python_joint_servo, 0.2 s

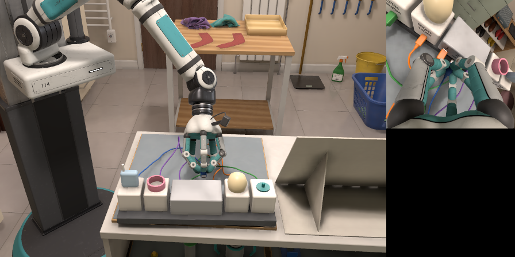R joints -24 49 90 113 -42 46, 725 133 936, 52 -45 -73, -79 -57 -21, 16, tips 0 -17 142, 12 -4 141, 7 10 141, -6 17 143, -15 -10 143. Torso joints 732. Base. Camera 1299 -414 1560, -63 56 -53, 67 75 0
arm.servo_j([-0.427, 0.855, 1.573, 1.970, -0.737, 0.809])
arm.gripper.move(0.016)
arm.move_thumb(0.000, -0.017, 0.142)
arm.move_index(0.012, -0.004, 0.141)
arm.move_middle(0.007, 0.010, 0.141)
arm.move_ring(-0.006, 0.017, 0.143)
arm.move_little(-0.015, -0.010, 0.143)
torso.move(0.732)
base.move(0.000, 0.000, 0.000)

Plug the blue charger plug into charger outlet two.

arm.servo_j([-0.418, 0.892, 1.556, 1.948, -0.736, 0.842])
arm.gripper.move(0.001)
arm.move_thumb(0.000, -0.016, 0.142)
arm.move_index(0.011, -0.003, 0.141)
arm.move_middle(0.007, 0.009, 0.140)
arm.move_ring(-0.007, 0.009, 0.140)
arm.move_little(-0.011, -0.003, 0.140)
